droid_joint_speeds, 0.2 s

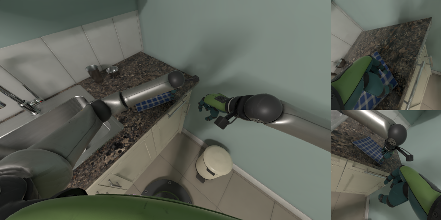R joints 65 57 -68 137 51 -65 43, 432 -108 125, 12 9 -99, 79 59 14, 18, tips 15 23 125, 15 70 126, 6 43 75, -10 40 66, -21 39 59. L joints 60 17 -66 88 23 -96 78, 618 56 28, 0 1 -100, -93 -36 -1, 18, tips 15 -23 124, 16 -70 126, 7 -43 74, -10 -40 66, -21 -39 59. Camera 123 11 533, 59 9 -80, 15 -99 0

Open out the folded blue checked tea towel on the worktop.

[0.00, 0.00, 0.00, 0.00, 0.00, 0.00, 0.00, 0.81, 0.000, 0.000, 0.000, 0.000, 0.000, 0.000, 0.000, 0.000, 0.000, 0.000, 0.000, 0.000, 0.000, 0.000, 0.000, -0.03, 0.00, -0.01, -0.02, -0.02, 0.03, 0.01, 0.81, 0.000, 0.000, 0.000, 0.000, 0.000, 0.000, 0.000, 0.000, 0.000, 0.000, 0.000, 0.000, 0.000, 0.000, 0.000]
